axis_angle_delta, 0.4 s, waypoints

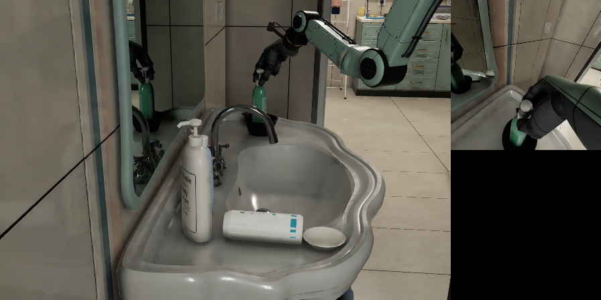R 512 -505 190, 41 11 -91, 26 -97 0, 22, tips 20 35 148, 31 76 149, 8 76 150, -13 48 73. Camera 436 1251 548, 11 -94 -33, -99 -11 0

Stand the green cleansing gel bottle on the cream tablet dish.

position: 0.0 0.0 1.5; gripper: 0.7; thumb: 0.1 1.2 -0.3; index: -0.1 -0.5 -0.1; middle: 0.0 -0.6 -0.2; ring: 0.0 0.1 -0.4
